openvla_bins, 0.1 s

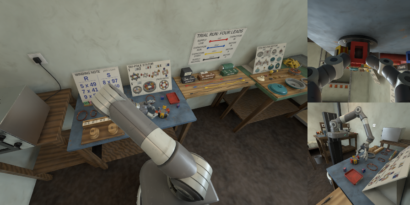R 11 79 990, 76 24 60, -27 -73 63, 25, tips 0 -26 175, 30 94 176, 0 22 177, -30 94 176. Base. Camera 870, 0 -64 -77

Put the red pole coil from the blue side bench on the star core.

130 128 128 128 128 128 16 128 128 128 128 128 128 128 128 128 128 128 128 128 128 128
